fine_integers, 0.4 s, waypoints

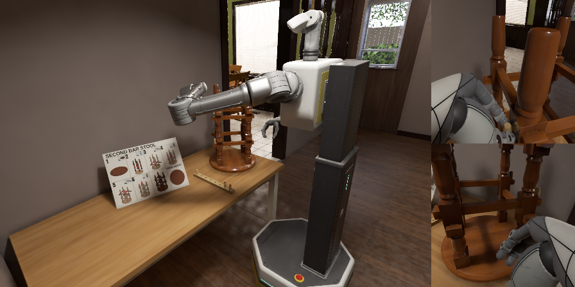R 390 -260 791, -9 50 -86, 99 17 0, 44, tips 14 21 134, 25 81 136, 6 81 135, -12 81 131. L 604 50 993, -39 -44 -81, -72 69 -3, 0, tips 17 -39 134, 18 -62 135, 7 -48 68, -11 -46 60. Base. Camera -406 1129 1411, 63 -68 -39, -75 -67 -4
39007,-25996,79084,-17354,-20637,-4701,4370,1368,2072,13394,2532,8070,13561,610,8053,13524,-1155,8123,13125,60449,5028,99281,9893,-23464,3582,23,1660,-3856,13379,1783,-6172,13543,696,-4826,6807,-1070,-4635,5998,0,0,0

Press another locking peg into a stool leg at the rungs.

39003,-25983,79086,-17356,-20639,-4694,4404,1378,2034,13394,2473,8064,13589,609,8056,13520,-1153,8126,13121,60475,5050,99308,9894,-23465,3583,290,1619,-3627,13319,1691,-6436,13591,690,-4771,6836,-1067,-4579,6022,0,0,6
